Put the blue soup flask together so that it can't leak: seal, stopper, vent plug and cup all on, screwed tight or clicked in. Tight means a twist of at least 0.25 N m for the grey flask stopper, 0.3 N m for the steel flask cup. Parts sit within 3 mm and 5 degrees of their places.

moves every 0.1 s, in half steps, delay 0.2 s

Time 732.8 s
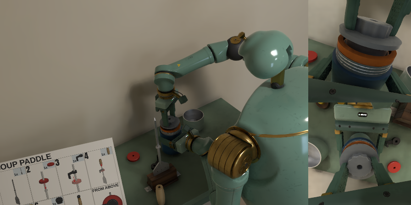C536 R487768588500600501453501412047e557700605 L485785591430512571572503570091e530785481

hold
hold
hold
R500502500500522500500
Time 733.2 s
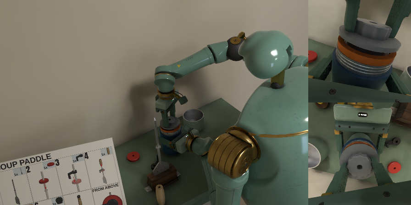C536 R487768588500600501453501412047e557700605 L485785591431512571572503570091e530785480

R500502498500548500500
R500502498500572500500
R500502498500588500500
R500502498500596500500e505520505
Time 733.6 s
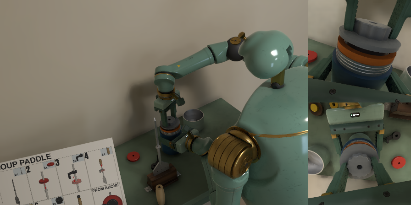C536 R487768588501600501435501424047e556701605 L485785591431512571572503570091e530785480

R500504498500596502500
R500504498500596502500
R500504498500596502500
R500504498500596502500
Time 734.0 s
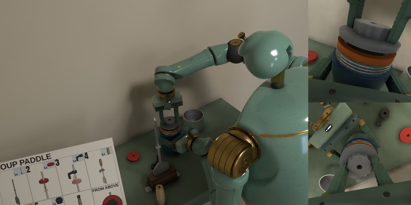C536 R487768588502600501402502481047e557703605 L485785591430512571572503570091e530785480

R500502500500598502500
R498502500500598502500
R498502500500596502500
R499504498500596502500
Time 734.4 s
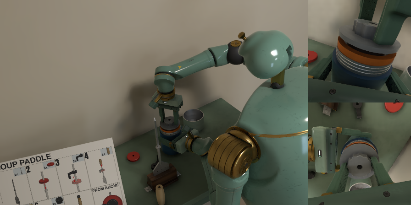C536 R488769588502600500413502548047e557705606 L485785591430512571572503570091e530785480

R500504498500596502500
R500504498502598500500
R500504498502598500500
R500502498500596500500
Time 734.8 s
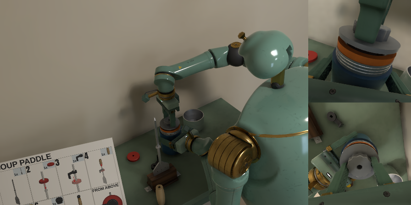C536 R489769587501600499463502593047e557707606 L485785591430512571572503570091e530785480

R500502500500594502500
R500502500500578500500e500520500
R499502498500558500500
R499500498502532500500
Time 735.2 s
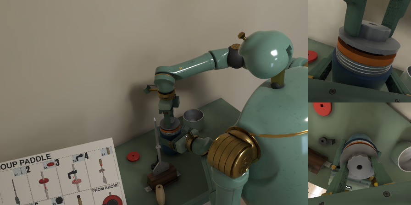C536 R488769587500600498529502596047e557709606 L485785591430512571572503570091e530785480

hold
hold
R500502500500524502500
R500502500500548502500
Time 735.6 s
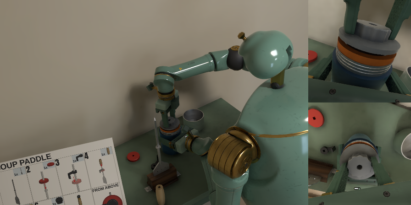C536 R488769586501600499547501588047e557711606 L485785591430512571572502570091e530786480

R500502500500572500500
R500502500500588500500
R502502500502596500500
R502502500502596500500
